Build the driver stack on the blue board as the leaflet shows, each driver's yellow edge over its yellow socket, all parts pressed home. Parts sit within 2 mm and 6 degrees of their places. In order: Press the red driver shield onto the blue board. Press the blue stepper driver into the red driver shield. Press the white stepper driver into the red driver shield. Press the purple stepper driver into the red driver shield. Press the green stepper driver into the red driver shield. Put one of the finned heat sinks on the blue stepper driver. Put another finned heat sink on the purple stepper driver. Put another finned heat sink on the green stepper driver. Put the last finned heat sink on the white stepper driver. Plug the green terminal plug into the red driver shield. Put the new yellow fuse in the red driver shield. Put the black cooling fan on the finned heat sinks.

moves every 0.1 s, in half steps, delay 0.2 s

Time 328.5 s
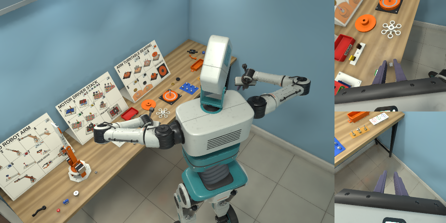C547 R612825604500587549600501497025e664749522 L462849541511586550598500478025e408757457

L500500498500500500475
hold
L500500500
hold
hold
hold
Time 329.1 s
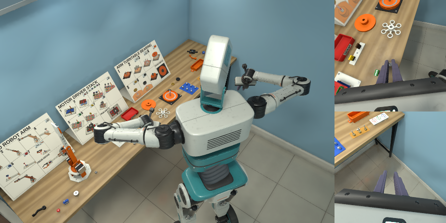C547 R612825604500587549600501497025e664749522 L462849541511586550598500478011e408757457

L500498500
L500492500
L500482500
L500472500
L500464500
L500468500
L500478500
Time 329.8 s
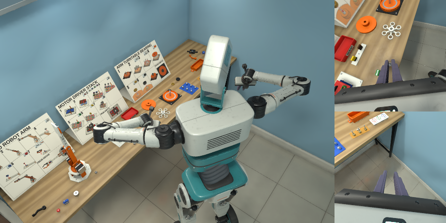C547 R612825604500587549600501497025e664749522 L462844541511586550598500478011e408755456

L500490500
hold
hold
L500482500
L496462499
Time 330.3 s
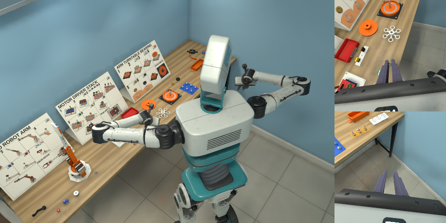C547 R612825604500587549600501497025e664749522 L462840541511586550598500478011e407754455

L483442495500504500500e494466473
L467434491500508500500
L444444485498514500500
L420464481498518500500
L410480481500520500500
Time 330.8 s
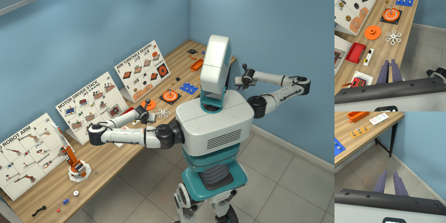C547 R612825604500587549600501497025e664748522 L455826539514586549596500473011e406746444

L406490479500522500500
L405496476500522500500
L401502474500524500500
L395504475500526502500
L390508476500526502500
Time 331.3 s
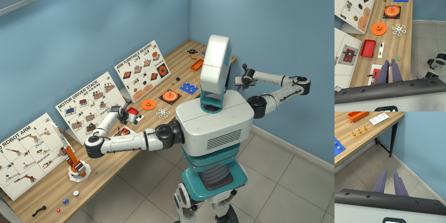C547 R612825604500587549600501497025e664748522 L429823532524586545589499454011e407747429

L396520477500524502500
L410532479500520502500
L439540486500514502500
L471542493
L490536496500502502500
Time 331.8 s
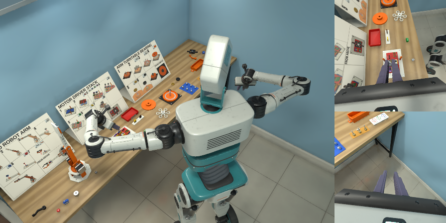C547 R612825604500587549600501497025e664748522 L404830526533586540578499437011e407748433

L500524498
L502514498
L500510498
L500506500
L500504500
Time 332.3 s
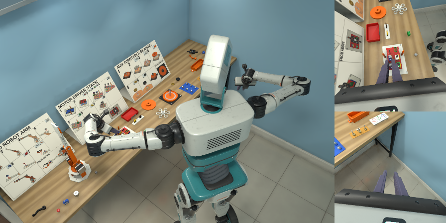C547 R612825604500587549600501497025e664748522 L403836525532586539577500437011e406750435

hold
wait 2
L500502498
L502502498
L502504498
L502504498
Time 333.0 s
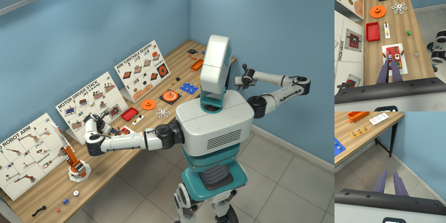C547 R612825604500587549600501497025e664748522 L403837525532586539577500437011e406750435

L500506500
L500508500e497494508
L500508500
L500506500
L500510498
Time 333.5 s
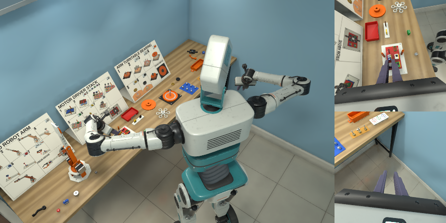C547 R612825604500587549600501497025e665749522 L403838525532586539577500437011e406749436

L500510500
hold
hold
L500504498
L500502498
L500500498
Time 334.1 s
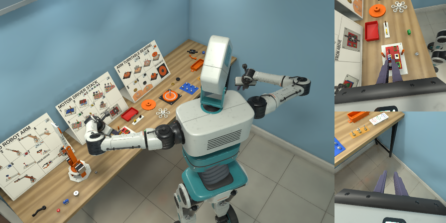C547 R612825604500587549600501497025e665749522 L403839525533586540577500437011e406749436

hold
hold
L500502498500500500514
L500502500500500500506
hold
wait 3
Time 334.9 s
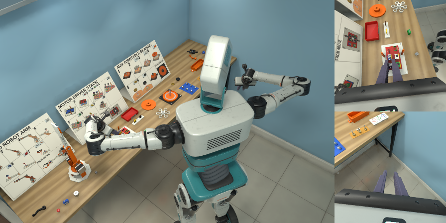C547 R612825604500587549600501497025e665749522 L403839525532586539577500437017e406749436

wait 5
L500484502
L498466498500498500508
L494450485500488500500
L489442466500476500500
L481450440500458500500
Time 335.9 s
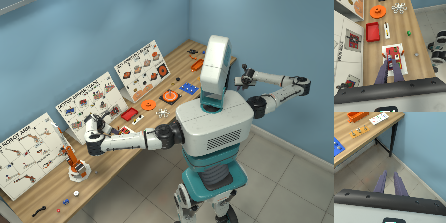C547 R612825604500587549600501497025e665749522 L403834525532586540579500438017e407748431

L476466421500442498500
L474480413502434498500
L472488410502432498500
L472494408500432498500
L471500406500432498500e564498415
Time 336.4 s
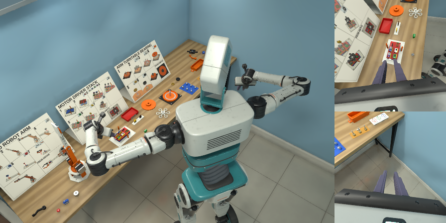C547 R612825604500587549600501497025e665749521 L397824506509586551598501482025e418749400

L469502402500430498500e567498424
L468504398500430500500e570496430
L470508398500432500500e566498444
L471514402500432498500e558502455
L472520410500438500500e545512471
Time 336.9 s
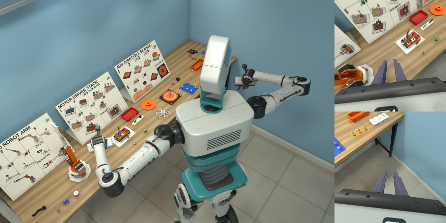C547 R612825604500587549600501497025e665748522 L389824480476585547589500546025e437748380

L478526423498448500500
L484532447500466500500
L491538470500482500500
L496534487498492500500
L498524498
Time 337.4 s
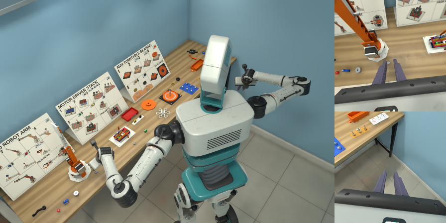C547 R612825604500587549600501497025e664748522 L383831460458585532560499580025e445752375

L500516500500500500500
L500510500
hold
hold
L500500500
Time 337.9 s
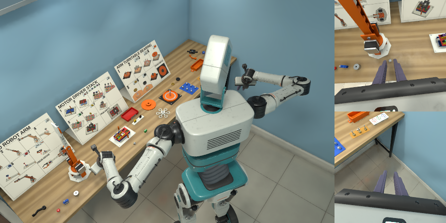C547 R612825604500587549600501497025e664748522 L382836459457585531558500582025e444753375

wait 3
L495510503500498500500
L491522507
L487532508500496500500
L482536509
L482536509500496500500
L485532508
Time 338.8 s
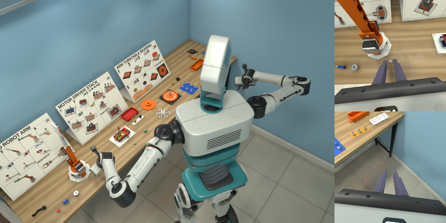C547 R612825604500587549600501497025e664748522 L380841461457585530556500583025e440756378

L489524506
L493516505
L495510503e497510504
L498506502
hold
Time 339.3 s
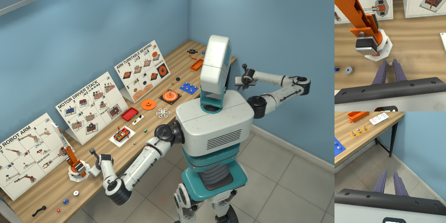C547 R612825604500587549600501497025e664749522 L377848463456585529555500584025e436759382

hold
L500500500500500500475
hold
hold
hold
L500498500
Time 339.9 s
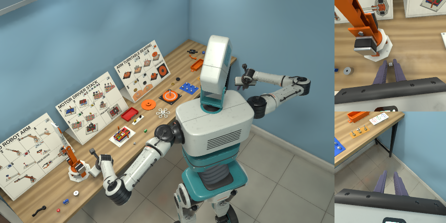C547 R612825604500587549600501497025e664749522 L377849463456585529555500584011e436759382

L502492500
L504482499
L507472495
L507466495
L507472495
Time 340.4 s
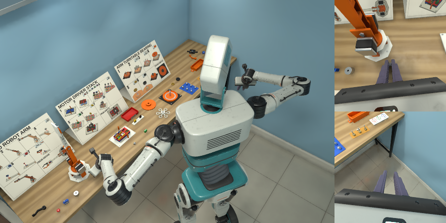C547 R612825604500587549600501497025e664749522 L377846462456585529555500584011e438758380

L505480495
L503488496
L500496500
hold
hold
